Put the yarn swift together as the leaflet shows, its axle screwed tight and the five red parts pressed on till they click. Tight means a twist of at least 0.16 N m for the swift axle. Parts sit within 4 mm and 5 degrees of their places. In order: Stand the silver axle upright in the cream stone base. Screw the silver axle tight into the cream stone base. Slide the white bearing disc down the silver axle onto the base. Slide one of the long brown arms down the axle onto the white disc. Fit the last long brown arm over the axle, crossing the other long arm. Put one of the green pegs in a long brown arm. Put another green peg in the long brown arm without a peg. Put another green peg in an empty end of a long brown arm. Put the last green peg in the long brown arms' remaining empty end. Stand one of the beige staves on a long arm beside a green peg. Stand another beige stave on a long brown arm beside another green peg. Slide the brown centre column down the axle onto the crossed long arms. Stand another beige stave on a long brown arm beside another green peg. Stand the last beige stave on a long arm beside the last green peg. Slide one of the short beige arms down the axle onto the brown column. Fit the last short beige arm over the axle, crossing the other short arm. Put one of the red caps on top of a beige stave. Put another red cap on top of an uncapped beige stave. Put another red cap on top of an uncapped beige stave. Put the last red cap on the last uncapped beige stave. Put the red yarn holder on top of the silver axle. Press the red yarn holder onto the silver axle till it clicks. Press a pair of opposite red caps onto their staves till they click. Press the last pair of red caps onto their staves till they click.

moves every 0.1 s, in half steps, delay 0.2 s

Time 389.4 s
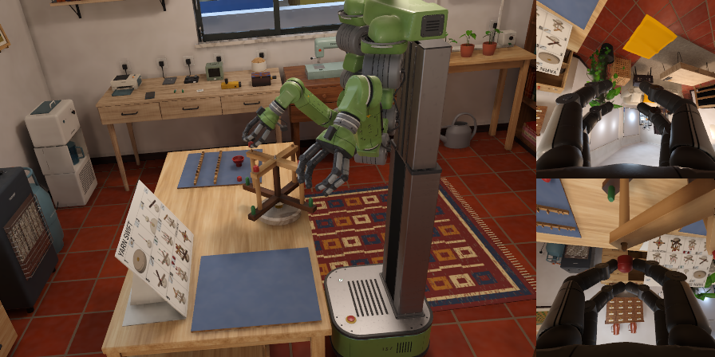C530 R469684647429568483524501403016t518484646i518516646m482506643r482492643e565690693 L518640482448569451568500427037t518526646i518474647m482474646r482526646e567655563

R500516507
R501520506
R501518506
R502518504
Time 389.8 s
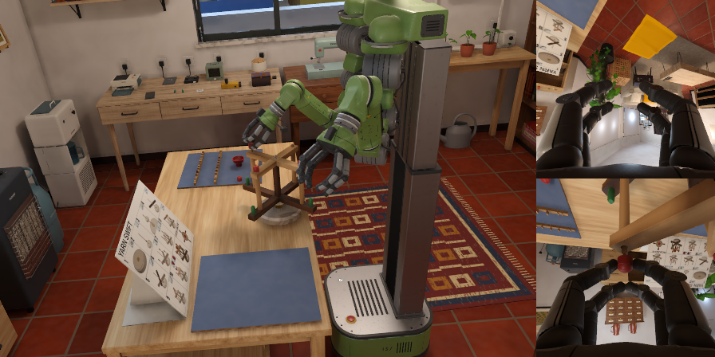C530 R469687647429568483524501403016t518484646i518516646m482506643r482492643e567690694 L518640482448569451568500427037t518526646i518474647m482474646r482526646e567655563

R501518506
hold
hold
R500502503
